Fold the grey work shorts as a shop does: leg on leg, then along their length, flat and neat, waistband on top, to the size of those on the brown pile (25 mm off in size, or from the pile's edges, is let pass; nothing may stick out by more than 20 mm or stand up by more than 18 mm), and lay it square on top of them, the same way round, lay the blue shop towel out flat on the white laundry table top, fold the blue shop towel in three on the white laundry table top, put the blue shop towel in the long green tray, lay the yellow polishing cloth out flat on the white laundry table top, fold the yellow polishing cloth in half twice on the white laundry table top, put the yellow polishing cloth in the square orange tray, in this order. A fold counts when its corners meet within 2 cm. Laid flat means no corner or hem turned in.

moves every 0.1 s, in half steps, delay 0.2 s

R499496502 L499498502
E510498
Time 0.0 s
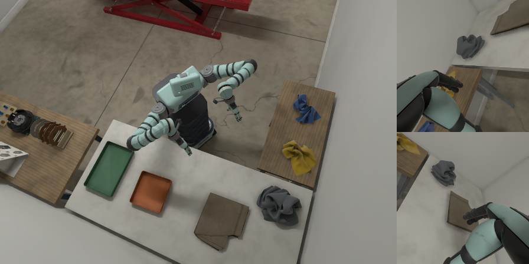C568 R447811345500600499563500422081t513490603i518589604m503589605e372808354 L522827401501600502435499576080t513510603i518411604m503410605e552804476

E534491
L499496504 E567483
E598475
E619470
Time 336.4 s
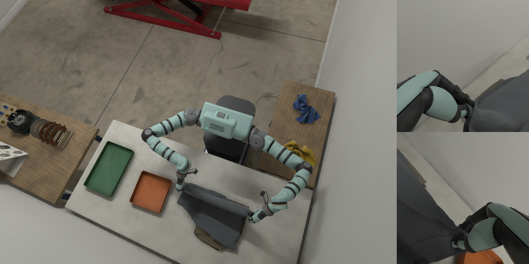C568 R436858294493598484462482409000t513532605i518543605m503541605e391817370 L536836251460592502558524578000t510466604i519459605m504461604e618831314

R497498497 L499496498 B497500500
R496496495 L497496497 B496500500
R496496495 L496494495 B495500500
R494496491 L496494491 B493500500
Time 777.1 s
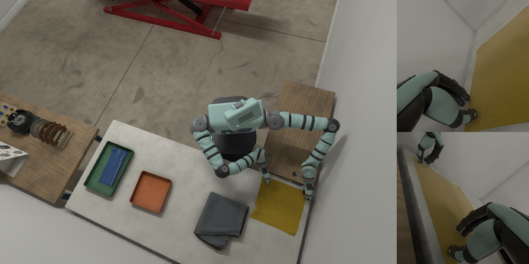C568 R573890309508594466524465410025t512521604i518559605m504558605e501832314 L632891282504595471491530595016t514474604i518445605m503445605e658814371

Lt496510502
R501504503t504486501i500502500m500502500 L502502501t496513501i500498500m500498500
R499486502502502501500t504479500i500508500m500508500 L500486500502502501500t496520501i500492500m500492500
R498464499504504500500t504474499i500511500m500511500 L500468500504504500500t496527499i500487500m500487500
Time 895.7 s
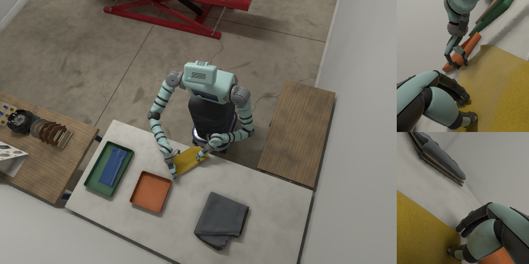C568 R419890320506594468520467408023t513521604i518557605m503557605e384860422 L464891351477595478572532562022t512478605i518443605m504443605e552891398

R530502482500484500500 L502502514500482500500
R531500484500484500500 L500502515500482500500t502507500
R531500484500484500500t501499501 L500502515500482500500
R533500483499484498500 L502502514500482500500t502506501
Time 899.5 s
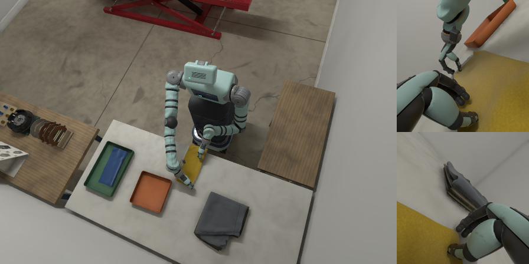C568 R445890303520594474559467427022t513522605i518557605m503557605e419844400 L465891355489595471536531588022t513478605i518443605m504443605e538897408

R494466516499506498500 L498504501
R485466521499504498500t500501500 Lt499503500
R472468526497504497500t501501500e437504519
R460476529497504497500
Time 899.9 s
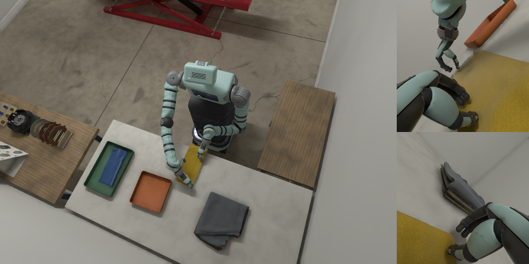C568 R444885304519594473557467425023t512521605i518557605m503557605e409847403 L465891355489595471536531588022t513478605i518443605m504443605e538897408

R450480532497502497500 Lt499504501
R446484531497502497500
R449490528497502497500
R454496529497502497500
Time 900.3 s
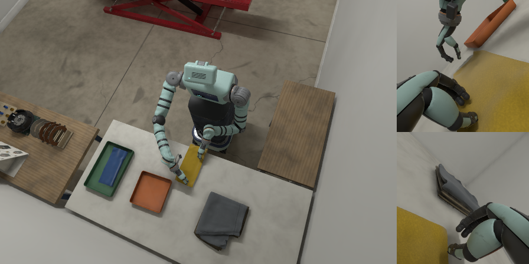C568 R436880310520593470554464424022t513522605i518557605m503557605e394849409 L464891355489595471536531588022t512478604i518443605m504443605e538897408

R453504527 Lt500504501
R453510527498500499500
R455516526498500499500
R457520526497502497500
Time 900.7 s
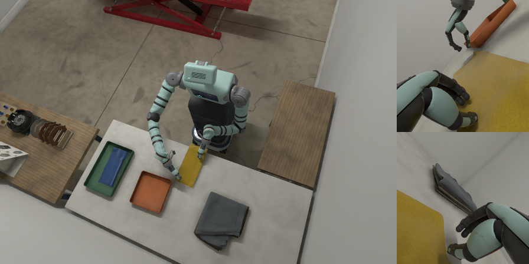C568 R425880316521592467552461424022t513522605i518557605m503557605e384852416 L464891355489595471536531588022t512478605i518443605m504443605e538897408

R468518519 Lt501504500
R478514512
R489508507
hold
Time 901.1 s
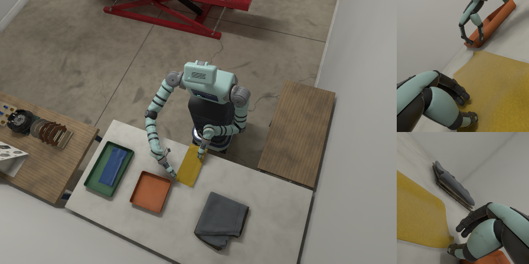C568 R416884322522591465550459424022t513522605i518557605m503557605e379856423 L464891355489595471536531588022t512478605i518443605m504443605e538897408

hold
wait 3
R502498499
Lt501503501
hold
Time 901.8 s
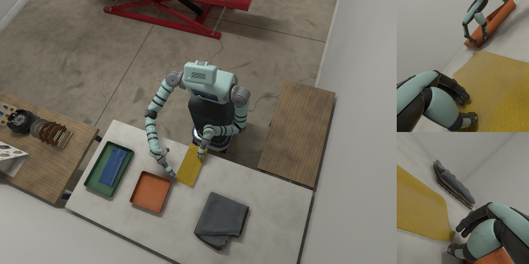C568 R414885322522591465550459424022t513522605i518557605m503557605e378857424 L464891355489595471536531588022t512478604i518443605m504443605e538897408

hold
R510498497
R517500494502500501500 Lt502503501
R522502490503500503500
R528502487503500503500
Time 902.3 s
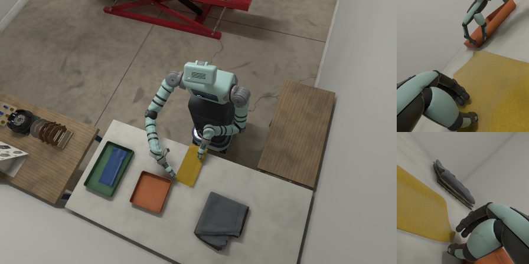C568 R415885322522591465550459424022t513522605i518557605m503557605e379857424 L464891355489595471536531588022t512478604i518443605m504443605e538897408

R529502486505500503500
R528502487505500503500
R522506488503500503500
R514508490503500503500
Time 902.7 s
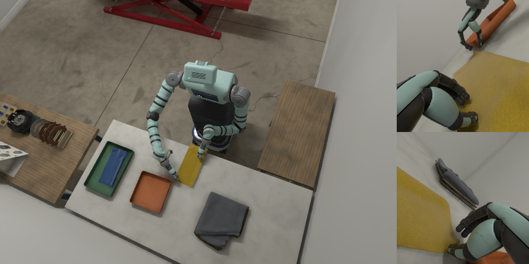C568 R421886319520593468551462423022t513522605i518557605m503557605e383855419 L465891355489595471536531588022t513478604i518443605m504443605e538897408

R510506491503500503500 Lt501504501
R508506492502500501500
R506504490502500501500
R501502487
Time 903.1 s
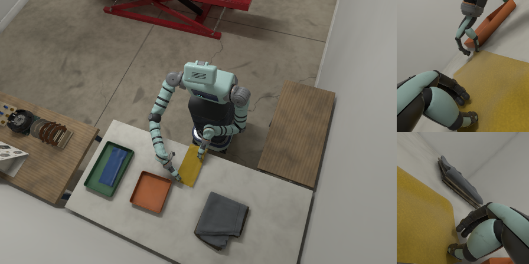C568 R424889316518594471552465422022t513522605i518557605m503557605e387854416 L465891355489595471536531588022t513478604i518443605m504443605e538897408

R499500488
R497498488
R495498489
R496498491
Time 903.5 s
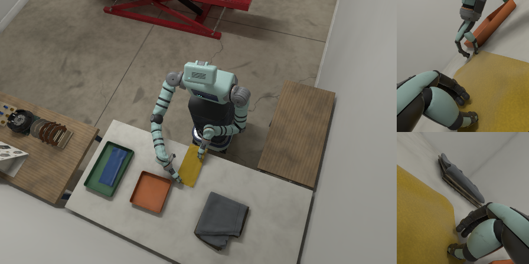C568 R424890313518594472553467422022t513522605i518557605m503557605e391854413 L465891355489595471536531588022t513478605i518443605m504443605e538897408

R496498491
R497500488
R497498488t499499499
R496496493
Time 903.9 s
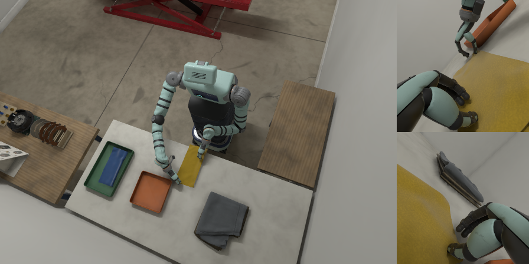C568 R423890311518594472553467422022t513522605i518557605m503557605e394852411 L465891355489595471536531588022t513478605i518443605m504443605e538897408

R498492499t498499500
R499484504t499500500
R499478511
R496478516498502501500t501500500
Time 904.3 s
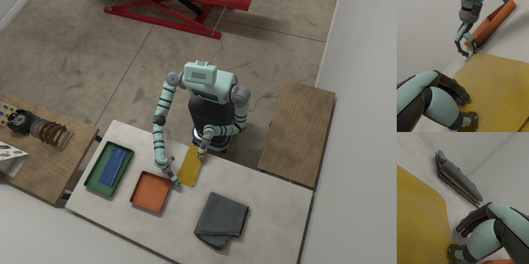C568 R423889308518594472553467422023t513522604i518557605m503557605e396851409 L465891355489595471536531588022t513478605i518443605m504443605e538897408

R490480525498504499500
R485482537495504495500e447506535
R482482542495504495500
R483482539495504495500 Lt500505500
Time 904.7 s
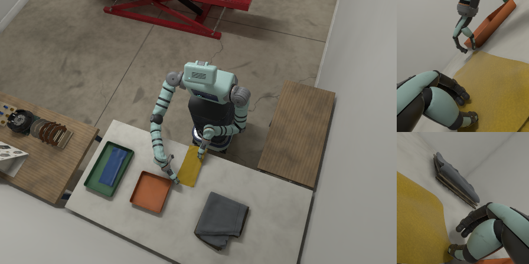C568 R421885312517594470551466421023t513522604i518557605m503557605e390851413 L465891355489595471536531588022t513478605i518443605m504443605e538897408

R489486530497504495500
R495490520
R499492511
R499496504500500500500 Lt501504501
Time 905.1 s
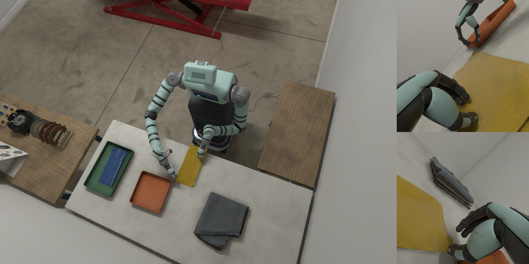C568 R418882320519592466547461421023t513522604i518557605m503557605e379852421 L464891355489595471536531588022t512478604i518443605m504443605e538897408

hold
hold
R499494519498500499500
R496490540495502497500
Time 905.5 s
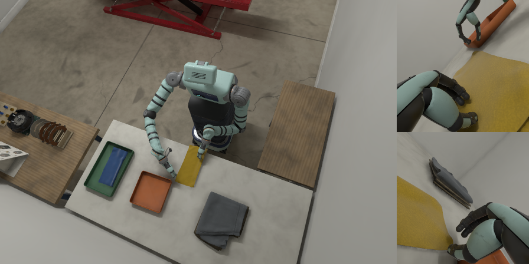C568 R417882321519592466547461421023t513522604i518557605m503557605e378852422 L464891355489595471536531588022t513478604i518443605m504443605e538897408

R493488562495502497500
R493488576495502497500 Lt501503501
R497492582495502495500
R504498580495502495500
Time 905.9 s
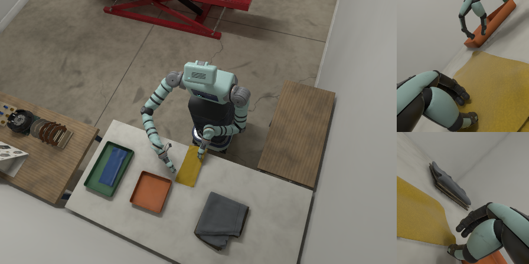C568 R416880331520590462545457422023t513522604i518557605m503557605e372854430 L464891355489595471536531588022t513478604i518443605m504443605e538897408

R514500577493504496500
R522500575493504496500
R526502576492504494500 Lt501503502
R527502578490506494500
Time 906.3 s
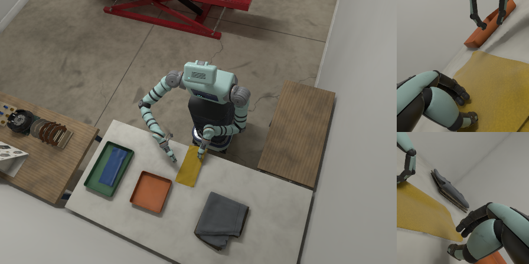C568 R418880348522587456541451423023t513522604i518557605m503557605e365859445 L464891355489595471536531588022t513478604i518443605m504443605e538897408

R526504576490506494500
R523508573490506494500
R523512571490506494500 Lt502504500
R526514570488508495500 Lt502505500
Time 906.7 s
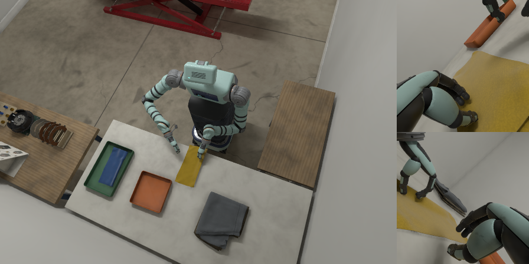C568 R424881365523583449536444425023t513522604i518557605m503557605e366869461 L464891355489595471536531588021t513477605i518443605m504443605e538897408

R535522563488508495500
R543526553488506495500
R541522539489504497500
R531516525493504498500
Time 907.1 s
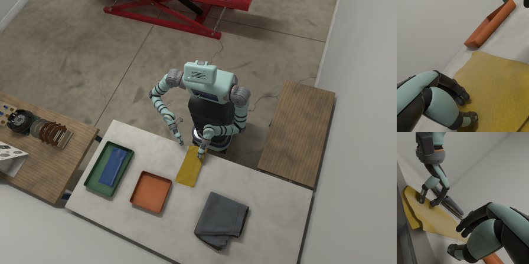C568 R430885379523577441529436428023t513522604i518557605m503557605e375881479 L464891355489595471536531588022t513477605i518443605m504443605e538897408

R518510512
R505502505499500498500
hold
Lt501505500
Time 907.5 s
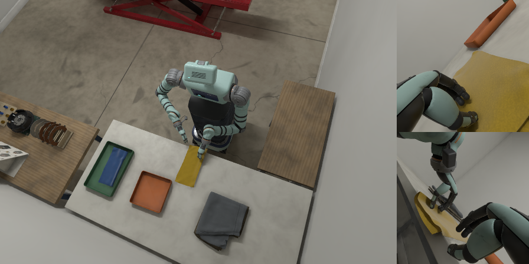C568 R436888384523574437526433431023t513522604i518557605m503557605e386888488 L464891355489595471536531588022t513477604i518443605m504443605e538897408

R504498499t500497500i500503500m500503500
R514500496t500491500i500509500m500509500
R523502492500496500500 Lt501505501
R532502489500494500500
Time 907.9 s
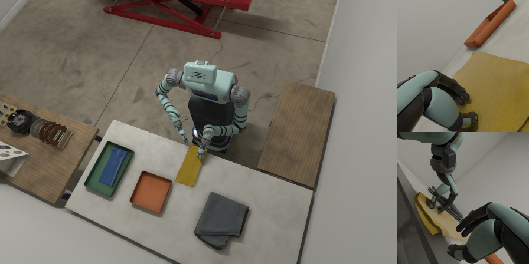C568 R437888384523574437526433431026t513520604i518558605m503559606e386888488 L464891355489595471536531588022t513478604i518443605m504443605e538897408

R538504488500494500500
R538504486500494500500
R535504485500494500500
R532500481500496500500 Lt501504502
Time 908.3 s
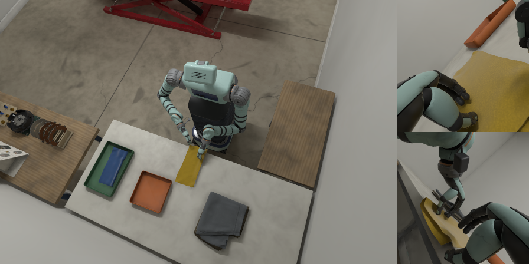C568 R444890381526574438529432432040t513513604i518565605m503566606e389891483 L464891355489595471536531588022t513478604i518443605m504443605e538897408

R529500478500496500500
R521498478500496500500
R514500482
R506500484500498500500
